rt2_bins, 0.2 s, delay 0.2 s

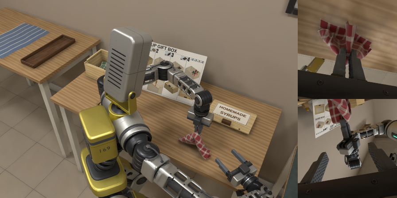R 405 -266 160, -11 99 4, -99 -11 0, 80. L 390 -69 134, 1 0 -100, 58 -82 0, 8. Base. Camera -191 -792 1150, 30 68 -67, 91 -41 0

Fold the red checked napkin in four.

0 128 128 128 128 128 128 69 119 123 124 128 128 128 237 128 128 128
